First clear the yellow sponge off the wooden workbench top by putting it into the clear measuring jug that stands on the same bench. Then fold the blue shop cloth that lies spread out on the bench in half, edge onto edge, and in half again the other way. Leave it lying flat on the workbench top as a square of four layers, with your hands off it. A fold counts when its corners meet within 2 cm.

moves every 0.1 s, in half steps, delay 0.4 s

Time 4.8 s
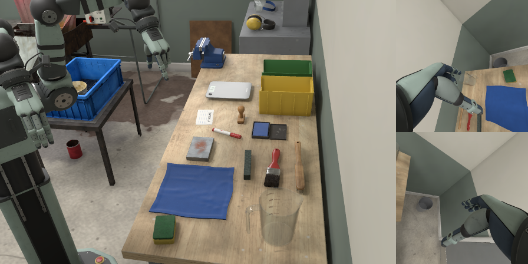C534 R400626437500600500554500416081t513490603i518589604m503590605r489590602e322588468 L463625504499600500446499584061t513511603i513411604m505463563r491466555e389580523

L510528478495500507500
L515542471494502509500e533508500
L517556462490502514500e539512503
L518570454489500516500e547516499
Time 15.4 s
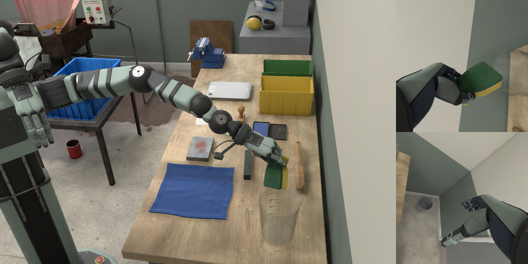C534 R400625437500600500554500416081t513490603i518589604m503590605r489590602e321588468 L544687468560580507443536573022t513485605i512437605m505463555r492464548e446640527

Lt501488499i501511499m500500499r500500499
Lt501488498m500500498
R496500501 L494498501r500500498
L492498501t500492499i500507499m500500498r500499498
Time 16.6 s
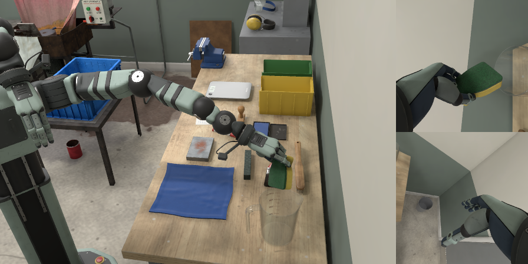C534 R400625437500600500554500416081t513490603i518589604m503590605r489590602e321588468 L546687468561579507444537574026t513487605i512434606m505463556r492465550e446642524

L486552468516500487500t500490499i500509499r500499498
L489552476509500492500t500493499i500506499m500500498r500500499
L492546487t500494499i500504499m500499500
L493540493t500495500i501504500m500500501r500501501
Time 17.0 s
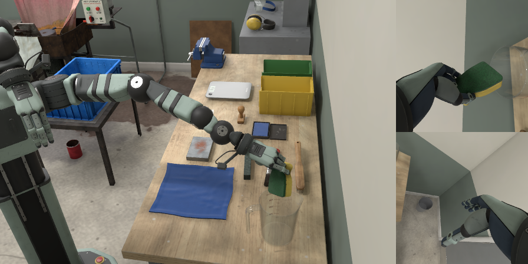C534 R400625437500600500554500416081t513490603i518589604m503590605r489590602e321588468 L545692464566574514446534577022t513485605i513437605m505463556r492465550e446644520

L491528498t500496500i501504500m500500503r500501502
Li501504500m500501503r500501503
hold
Lt500492499i500507499
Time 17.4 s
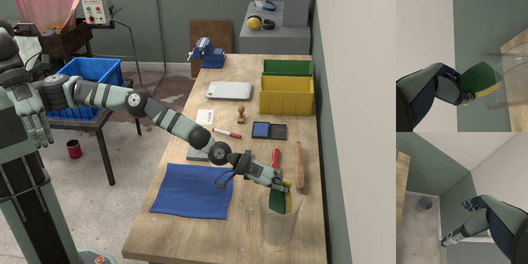C534 R400625437500600500554500416081t513490603i518589604m503590605r489590602e321588468 L544704459570570518448532579024t513485605i512436605m505463555r492464548e443653511

Lt501489498i501510499
Lt501487498i501511498m500500498r500499498
Li501511498
L494496503t500490499m500500497
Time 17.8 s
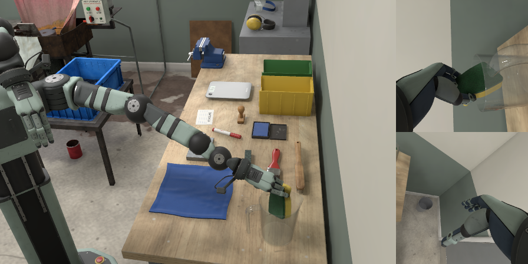C534 R400625437500600500554500416081t513490603i518589604m503590605r489590602e321588468 L544707459570570518448532579026t513487605i513434606m505463558r492466551e443657509

L494494503t500493499i500506499r500500498
Lt500495499i500505500r500500499
Li501504500m500500501r500500501
Lt500495499i501504500m500500502r500501502
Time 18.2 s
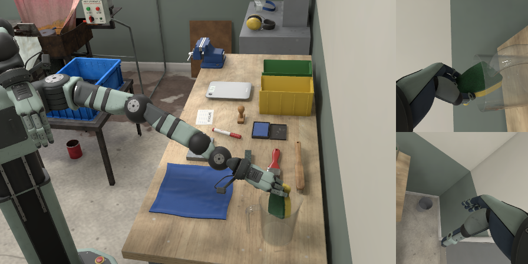C534 R400625437500600500554500416081t513490603i518589604m503590605r489590602e321588468 L544707459570570518448532579022t513484605i513437605m505463556r492465550e443657509

Lt500495500i501504500m500500503r500501502
Lt500498500i500501500r500501502
Lt500506500i500493500m500500504r500501503
Lt500511500i500488500m500500504r500500504
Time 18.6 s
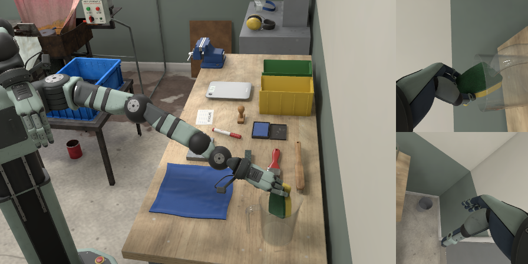C534 R400625437500600500554500416081t513490603i518589604m503590605r489590602e321588468 L544706459570570518448532579025t513486605i513435606m505463556r492465549e443656509

Lt500511499i500490499m500500504r500500504
Lt500508499i500493499
Lt500504500i500497500r500500501
Lt500501500i500499500
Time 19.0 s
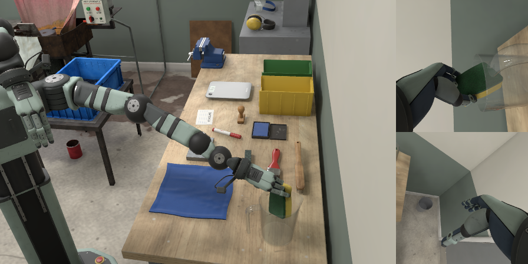C534 R400625437500600500554500416081t513490603i518589604m503590605r489590602e321588468 L544706459570570518448532579034t513492605i513428606m505463560r492466553e443656509

Lt500499500i500501500
hold
hold
hold
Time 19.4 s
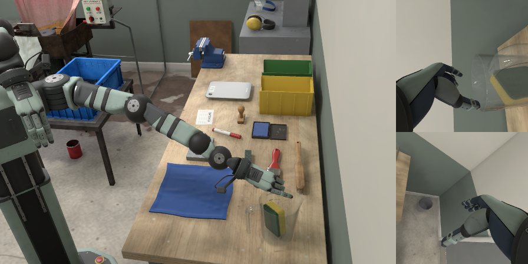C534 R400625437500600500554500416081t513490603i518589604m503590605r489590602e321588468 L544706459570570518448532579048t512502604i513419605m505463563r492466556e443656509

L489476504t500497500i500503500
L481456508t500494500i500506500e514456534
L460454516495494505500t500491500i500509500e517444558
L437466522492490512500t500489500i500510500
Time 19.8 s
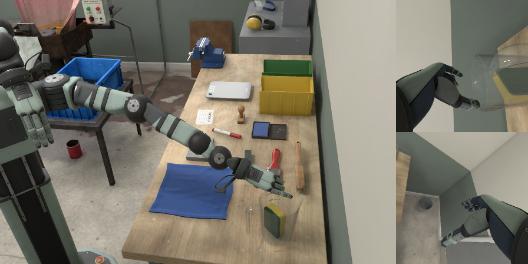C534 R400625437500600500554500416081t513490603i518589604m503590605r489590602e321588468 L544706459570570518448532579046t512500604i513421605m505463563r492466556e443656509

L418478528491486516500t500489500i500511500
L406490530489484518500t500499500i500503500m500500499
L398500529488482521500t501495500i501507500m500500498r500500498
L396506532488480521500t500501500i500502500m499500500r500501500
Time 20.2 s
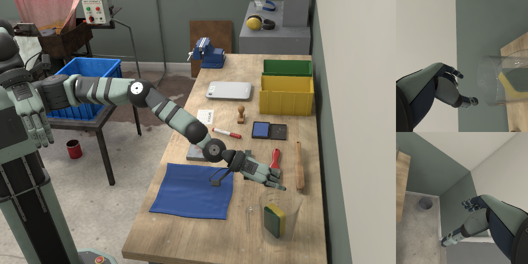C534 R400625437500600500554500416081t513490603i518589604m503590605r489590602e321588468 L539699461567572518445533577035t512494604i513428605m505463563r492466556e445648517

L398514531488480521500t500497500i500503500m500500501r500500501
L400522531488480521500t500498500i500503500m500500501r500500501
L402530531488480523500t500493499i500507499m500500498r500499498e500516522
L404538530488482523500t500498500i500499500m500500501r500500499e503518514
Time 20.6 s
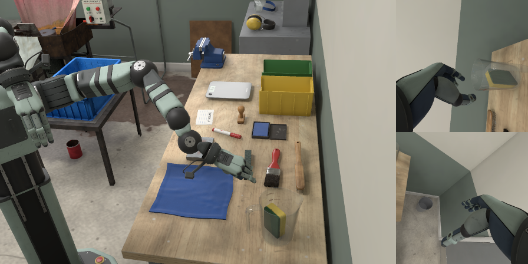C534 R400625437500600500554500416081t513490603i518589604m503590605r489590602e322588468 L516698468553583518431530566023t513486604i513438605m505463561r492466555e446639536

L406544532488480521500m500500501e501510504
L408546531488480521500m500500501r500500501
L408546529488480523500
L406548530488480523500e500494488
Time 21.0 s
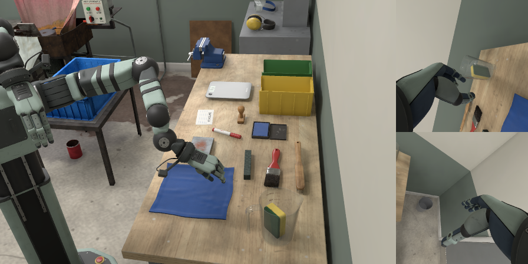C534 R400625437500600500554500416081t513490603i518589604m503590605r489590602e322588468 L497703473540590516420525554018t513483604i513442605m505463561r492466555e447640541

L406546530488482521500e498480480
L408544529488482521500e498476476
L410544529488482521500e496472468
L413542526487482519500e494470458
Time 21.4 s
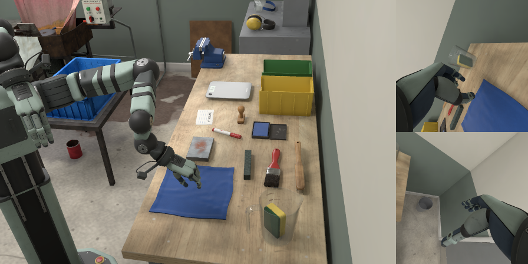C534 R400625437500600500554500416081t513490603i518589604m503590605r489590602e322588468 L477713479523597511410517541020t513483604i513438605m505463563r492466555e447642542

L427534524491484516500e494476458
L446524518494488511500e496482466
L467514510495494507500e496490478
hold
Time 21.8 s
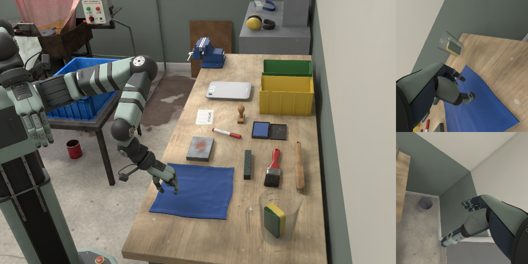C534 R400625437500600500554500416081t513490603i518589604m503590605r489590602e322588468 L458723486508600504404506527020t513483604i513438605m505463562r492466555e446637537

hold
hold
hold
hold
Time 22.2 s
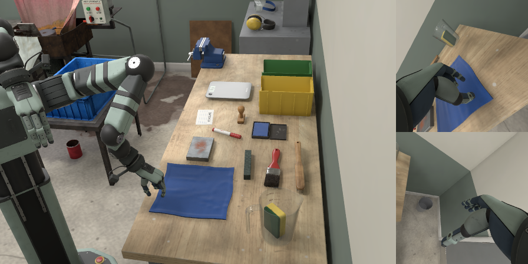C534 R400626437500600500554500416081t513490603i518589604m503590605r489590602e322588468 L448728489500600500402500520020t513483604i513438605m505463562r492466555e445633529

hold
L498500498
L500500498
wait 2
L496500501
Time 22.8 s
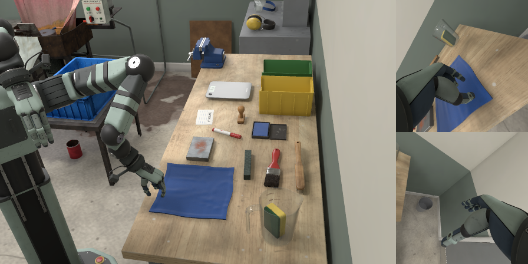C534 R400625437500600500554500416081t513490603i518589604m503590605r489590602e322588468 L448728489500600500402500520020t513483604i513438605m505463562r492466555e445633529

L496514501
L496532503
L496544503
L498548502
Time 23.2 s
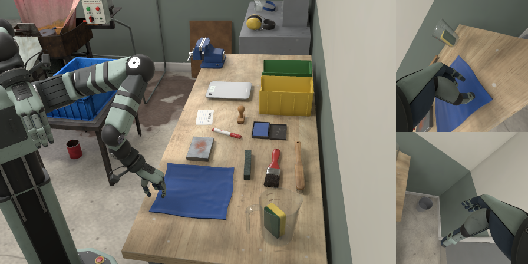C534 R400625437500600500554500416081t513490603i518589604m503590605r489590602e322588468 L448729488500600500402500520020t513483604i513438605m505463562r492466555e445633530

L498540502
L496532503
L496526503
L496522503
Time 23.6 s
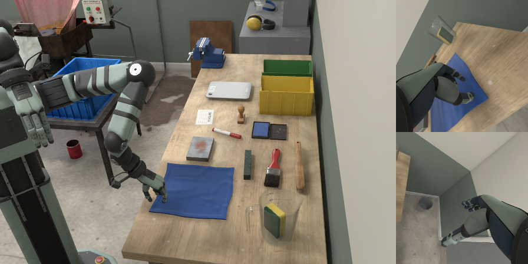C534 R400625437500600500554500416081t513490603i518589604m503590605r489590602e322588468 L448736489500600500402500520020t513483604i513438605m505463562r492466555e446637527

L496512501
hold
hold
hold
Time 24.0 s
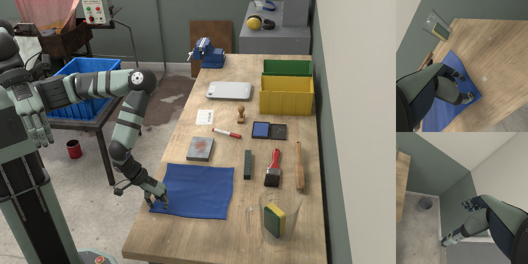C534 R400625437500600500554500416081t513490603i518589604m503590605r489590602e322588468 L448744489500600500402500520020t513483604i513438605m505463562r492466555e446642524

L496500501
L498504498
hold
Li499500500
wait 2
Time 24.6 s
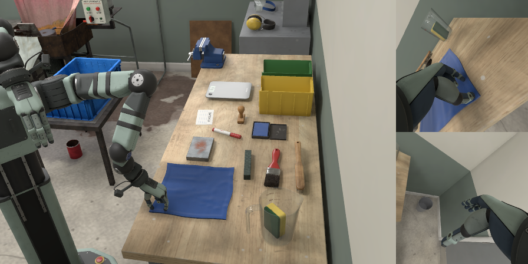C534 R400625437500600500554500416081t513490603i518589604m503590605r489590602e322588468 L448745489500600500402500520020t513483604i513438605m505463562r492466555e446643524

Lt500496500i500503500
L496500503t500495500i500505500
hold
Lt500496500i500505500
Lt500496500i500505500
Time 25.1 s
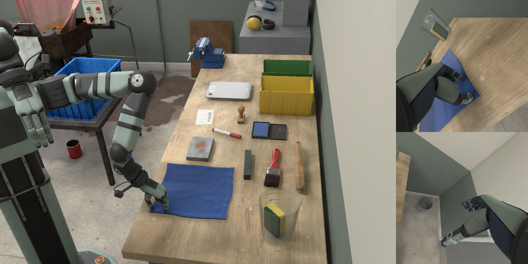C534 R400625437500600500554500416081t513490603i518589604m503590605r489590602e322588468 L448745489500600500402500520020t512484604i512438605m505463562r492466555e446643523

Lt501496500i501505500
Lt501496500i501506500
Lt501496500i501506500
Lt500496500i500506500
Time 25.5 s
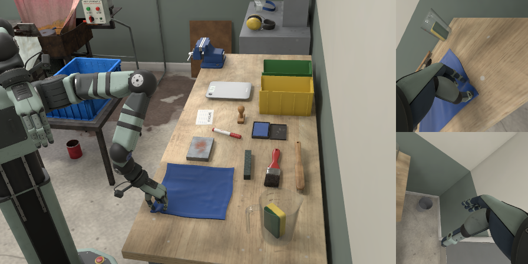C534 R400625437500600500554500416081t513490603i518589604m503590605r489590602e322588468 L448745489500600500402500520014t512479604i512442605m505464562r492466555e446643524

L496502501t500496500i500506500
Lt500495500i501507500
Lt500495500i501507499
Lt500495500i501509498
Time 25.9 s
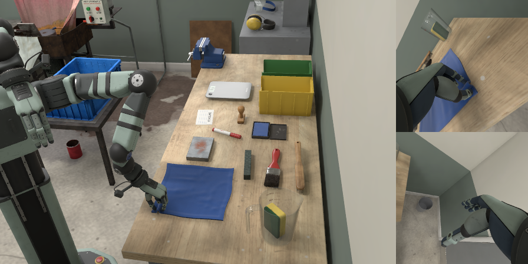C534 R400625437500600500554500416081t513490603i518589604m503590605r489590602e322588468 L448745489500600500402500520006t513474605i513448606m505464562r492466555e446643524

Lt500494500i501505499
Lt500494498i501508498
Lt501486495i503517494m500500498r500500499
Lt502478491i504525490m500500497r500500497
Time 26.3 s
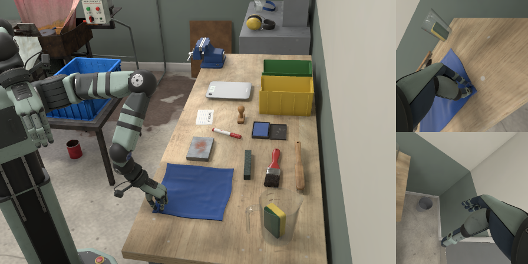C534 R400625437500600500554500416081t513490603i518589604m503590605r489590602e322588468 L448745489500600500402500520002t512472605i513451607m505464562r492466555e446643524

Lt503478491i505524489
Lm500500497
Lt502479491i504523489r500500498
Lm500500497r500500498
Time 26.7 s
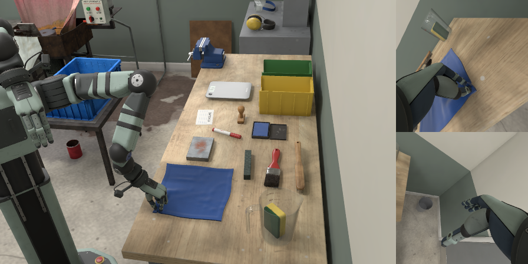C534 R400625437500600500554500416081t513490603i518589604m503590605r489590602e322588468 L448745489500600500402500520000t513469604i514454606m505463561r492466555e446643524

Lr500500498
Lm500500497r500500498
Lr500500498
Lm500500498r500499498
Lm500499498r500499498
L496500503
L502484500r500499499
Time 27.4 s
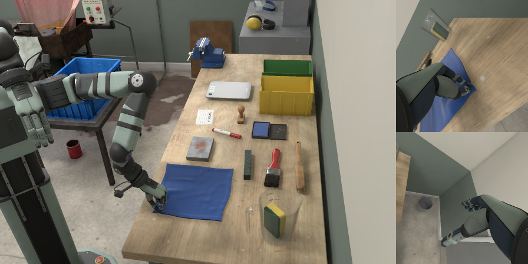C534 R400625437500600500554500416081t513490603i518589604m503590605r489590602e322588468 L448745489500600500402500520000t513469604i514455606m505463555r492466550e446643524

L512462498
L531440494e501470551
L549428491e500470563
L568436485
L582452483
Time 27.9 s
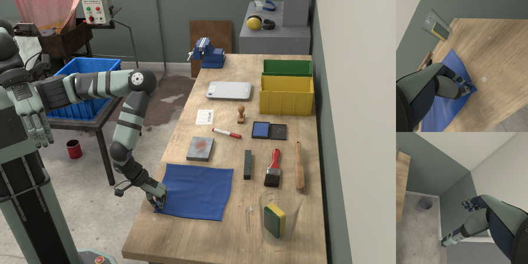C534 R400625437500600500554500416081t513490603i518589604m503590605r489590602e322588468 L449743489500600500402500520000t513468604i514455606m505462553r492464547e446642524

L574468484
L554480486
L527488493
hold
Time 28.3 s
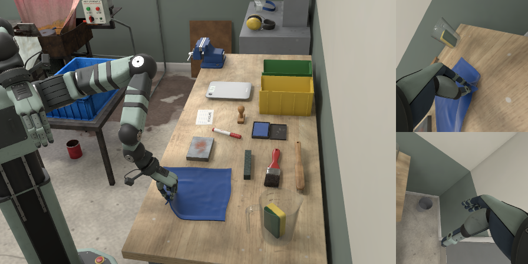C534 R400625438500600500554500416081t513490603i518589604m503590605r489590602e322588468 L464729485500600500402500520000t513468604i514455606m505462553r492464547e446635539

hold
hold
L498498500
hold
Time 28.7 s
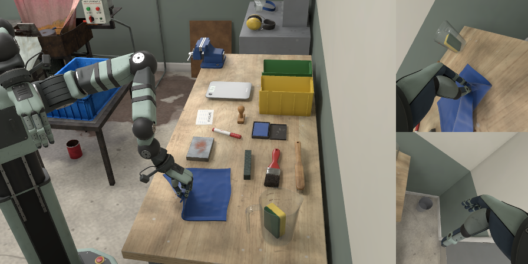C534 R400626437500600500554500416081t513490603i518589604m503590605r489590602e322588468 L472726483500600500402500520000t513468604i514455606m505462553r492464547e446635540

hold
hold
hold
hold
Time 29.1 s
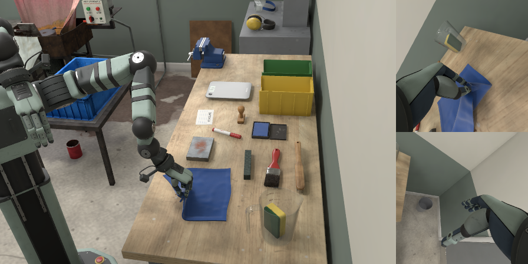C534 R400625437500600500554500416081t513490603i518589604m503590605r489590602e322588468 L472726483500600500402500520000t513468604i514455606m505462553r492464547e446635540

hold
L515506495500498500500
L536514487500496500500
L555524479500494500500
L567530475500492500500
